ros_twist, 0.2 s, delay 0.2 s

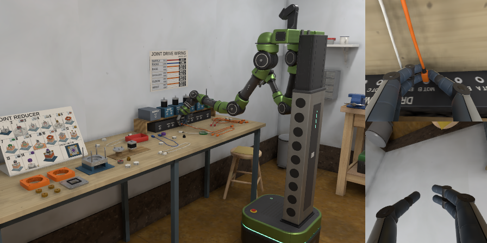R 491 -495 1093, 69 -41 -59, 34 91 -23, 23, tips 0 -20 145, 12 20 146, -12 20 146. L 702 310 849, 33 -6 -94, 18 98 0, 5, tips 0 10 144, 12 -12 146, -12 -12 147. Base. Camera -911 2062 1443, 66 -72 -24, -74 -67 0

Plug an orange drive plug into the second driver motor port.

right_twist: {linear: {x: 0.000, y: 0.000, z: 0.000}, angular: {x: 0.00, y: 0.00, z: 0.00}}
right_gripper: {position: 0.023}
right_thumb: {thumb_x: 0.000, thumb_y: 0.000, thumb_z: 0.000}
right_index: {index_x: 0.000, index_y: 0.000, index_z: 0.000}
right_middle: {middle_x: 0.000, middle_y: 0.000, middle_z: 0.000}
left_twist: {linear: {x: 0.014, y: -0.003, z: 0.002}, angular: {x: 0.00, y: 0.00, z: 0.00}}
left_gripper: {position: 0.000}
left_thumb: {thumb_x: 0.000, thumb_y: 0.000, thumb_z: 0.000}
left_index: {index_x: 0.000, index_y: 0.000, index_z: 0.000}
left_middle: {middle_x: 0.000, middle_y: 0.000, middle_z: 0.000}
cmd_vel: {linear: {x: 0.000, y: 0.000}, angular: {z: 0.00}}
